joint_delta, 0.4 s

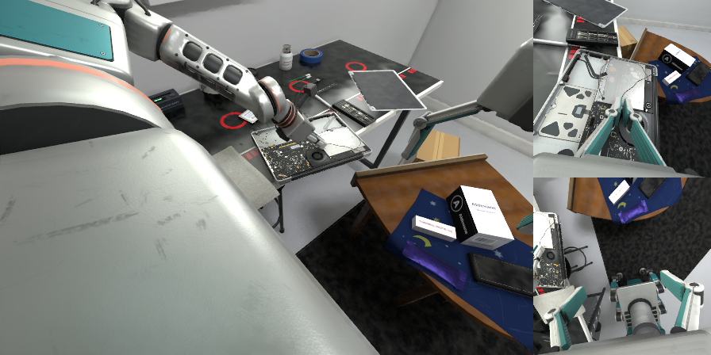R joints 131 4 -95 88 -97 108 -131, 493 47 254, 0 0 -100, 0 -100 0, 144. L joints -48 107 36 125 46 -39 76, 609 375 38, 67 -18 -72, -26 -96 0, 6. Torso joints 182. Camera 162 60 508, 38 50 -78, 80 -61 0

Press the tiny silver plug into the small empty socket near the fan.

R500500500500500500500500 L500501500500501500499502
